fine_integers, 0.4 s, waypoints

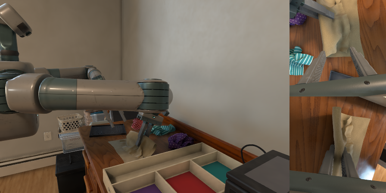R 555 -202 35, -41 1 -91, -91 4 41, 17. L 507 -42 106, 27 -46 -85, -96 -3 -29, 66. Base. Camera 158 -876 423, 52 84 -18, 85 -52 2
55483,-20218,3478,19480,-20372,-4265,1731,50668,-4174,10648,20076,-20987,8182,6567,0,0,0

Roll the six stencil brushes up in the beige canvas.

55475,-20177,3378,19493,-20381,-4260,1606,53082,-669,8304,18592,-19374,6273,6567,1,0,1
